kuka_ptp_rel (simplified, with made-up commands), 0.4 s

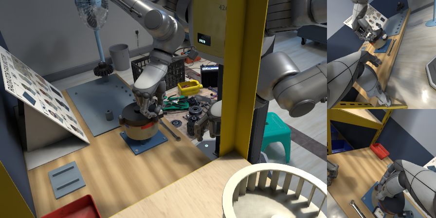R joints 112 29 -94 107 -109 71 -76, 516 86 110, 0 1 -100, 100 8 0, 0, tips 18 41 123, 19 60 124, 7 48 68, -11 46 61. L joints 103 96 -126 127 -71 22 153, 429 266 67, 0 0 -100, -56 83 0, 104, tips 9 10 133, 26 -112 134, 7 -112 135, -11 -43 71. Torso joints 661. Base. Camera 902 583 553, -53 -63 -56, -72 69 -8

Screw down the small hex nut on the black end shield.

R: PTP_REL {A1 0.85, A2 -4.08, A3 -0.05, A4 -3.94, A5 4.44, A6 8.48, A7 11.84}
R: GRIP(0.5)
L: PTP_REL {A1 0.04, A2 -0.03, A3 -0.01, A4 0.01, A5 -0.06, A6 0.01, A7 0.09}
L: GRIP(103.1)
